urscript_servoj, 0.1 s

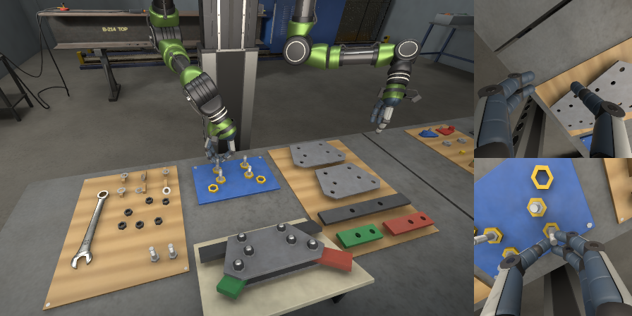R joints -12 -26 111 28 -62 117, 315 -140 55, 2 -12 -99, -42 -90 10, 0, tips 0 -10 145, 12 11 147, -12 4 145. L joints 51 -6 106 40 -96 99, 354 450 132, 0 0 -100, 82 -57 0, 55, tips 0 37 146, 12 -36 146, -12 -36 146. Torso joints 822. Base. Camera 890 -260 537, -74 24 -63, 28 96 4
servoj([-0.2133, -0.4580, 1.9297, 0.4889, -1.0908, 2.0437]) # right
rq_move(254) # right
set_thumb([0.000, -0.010, 0.145]) # right
set_index([0.012, 0.011, 0.147]) # right
set_middle([-0.012, 0.004, 0.145]) # right
servoj([0.8949, -0.0962, 1.8485, 0.6971, -1.6702, 1.7365]) # left
rq_move(143) # left
set_thumb([0.000, 0.037, 0.146]) # left
set_index([0.012, -0.036, 0.146]) # left
set_middle([-0.012, -0.036, 0.146]) # left
set_torso([0.822])
set_base([0.000, 0.000, 0.0000])

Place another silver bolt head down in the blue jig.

servoj([-0.2150, -0.4578, 1.9212, 0.4880, -1.0811, 2.0463]) # right
rq_move(255) # right
set_thumb([0.000, -0.007, 0.144]) # right
set_index([0.012, 0.004, 0.145]) # right
set_middle([-0.012, 0.003, 0.145]) # right
rq_move(144) # left
set_thumb([0.000, 0.036, 0.146]) # left
